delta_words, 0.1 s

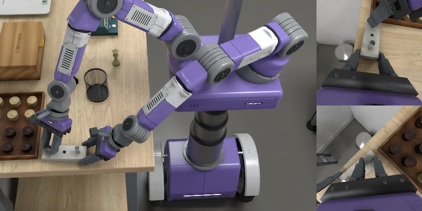R -314 1201 709, -25 88 -41, -86 0 52, 28. L -200 1228 705, -74 67 1, 1 0 100, 54. Camera 1251, 2 81 59, 100 -3 0

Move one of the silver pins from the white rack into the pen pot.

R near 1 tipaway 0 L right 0 tipaway 0 close 34
